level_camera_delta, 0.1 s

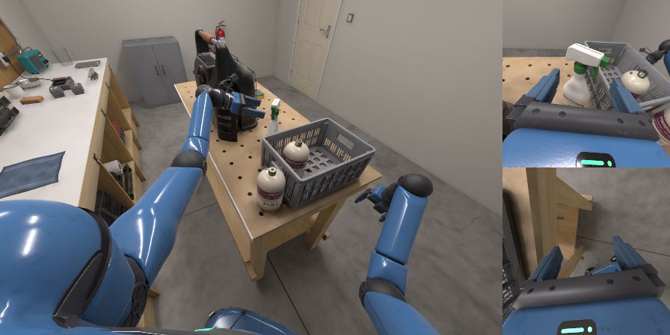R 468 627 390, 0 96 27, 70 19 -69, 94. L 35 375 717, 94 31 12, 13 0 -99, 94. Camera 620, 0 71 70, 100 0 0

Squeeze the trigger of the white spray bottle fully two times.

R500508500 L500509500
